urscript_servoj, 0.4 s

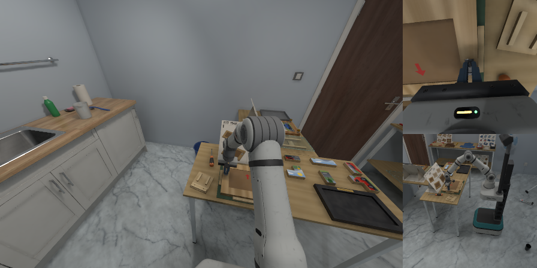R joints -11 42 97 0 41 13, 617 113 848, 0 0 -100, 3 100 0, 8. Torso joints 480. Base. Camera 11 166 1531, 82 15 -55, 18 -98 0
servoj([-0.2000, 0.7280, 1.6885, 0.0018, 0.7221, 0.2297])
rq_move(237)
set_torso([0.480])
set_base([0.000, 0.000, 0.0000])

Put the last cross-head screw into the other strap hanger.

servoj([-0.2000, 0.7317, 1.6891, 0.0017, 0.7179, 0.2298])
rq_move(243)
set_base([0.000, 0.000, 0.0001])
